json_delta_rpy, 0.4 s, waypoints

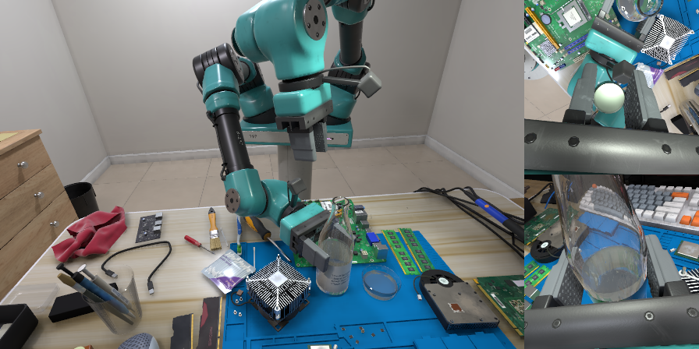R 828 153 839, 67 74 -9, 74 -67 0, 61. L 772 100 1013, 5 17 -98, 90 -43 -3, 30. Camera 1205 115 1205, -85 -20 -49, -20 98 -5

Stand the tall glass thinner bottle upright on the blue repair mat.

{"right": {"position": {"x": -0.1, "y": 0.0, "z": -0.4}, "rotation": {"roll": 0.1, "pitch": 0.2, "yaw": 0.1}, "grip": 0.54}, "left": {"position": {"x": 48.6, "y": 58.4, "z": -24.4}, "rotation": {"roll": 17.6, "pitch": -9.1, "yaw": 6.6}, "grip": 0.00}}
